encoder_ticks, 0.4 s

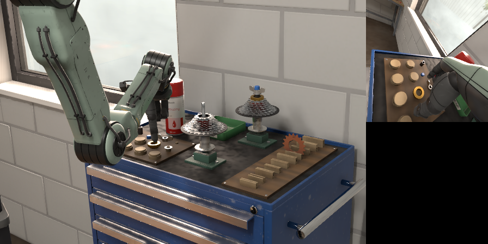R joints -41 15 98 16 -80 -25, 467 429 54, 0 0 -100, 37 93 0, 61, tips 20 1 149, 20 111 152, 8 53 90, -14 48 80. Torso joints 820. Base. Camera -190 -1109 656, 42 85 -33, 89 -46 -5
1587,2222,3166,2235,1139,1759,61,20,1,149,20,111,152,8,53,90,-14,48,80,820,0,0,2048

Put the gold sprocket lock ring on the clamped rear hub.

1586,2217,3150,2236,1159,1753,42,20,18,149,19,102,151,8,53,90,-14,48,80,820,0,0,2048
